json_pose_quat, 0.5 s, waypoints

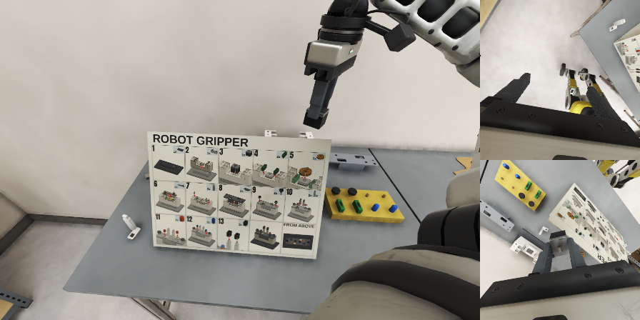R 335 -367 331, 0 1 -100, -31 95 1, 30. L 299 300 362, 0 0 -100, 0 -100 0, 110. Base. Head -31 41. Camera 112 -44 508, 64 -39 -66, -52 -85 0
{"right": {"position": [0.335, -0.367, 0.331], "rotation": [0.000, 0.156, -0.988, -0.007], "gripper": 0.030}, "left": {"position": [0.299, 0.300, 0.362], "rotation": [0.001, 1.000, 0.000, 0.000], "gripper": 0.110}, "base": [0.000, 0.000, 0.000], "head": [-0.549, 0.720]}

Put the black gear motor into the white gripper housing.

{"right": {"position": [0.454, -0.467, 0.221], "rotation": [0.000, 0.342, -0.940, -0.001], "gripper": 0.000}}
